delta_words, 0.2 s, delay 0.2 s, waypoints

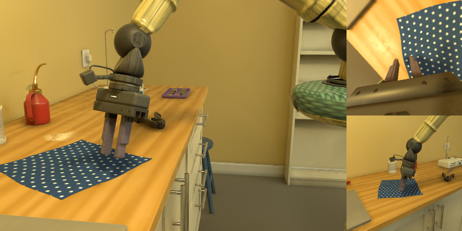R -123 236 682, -18 95 -25, -80 0 60, 29. Camera 293, 0 23 97, 100 0 0

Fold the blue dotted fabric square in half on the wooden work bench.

R right 0 cw 1
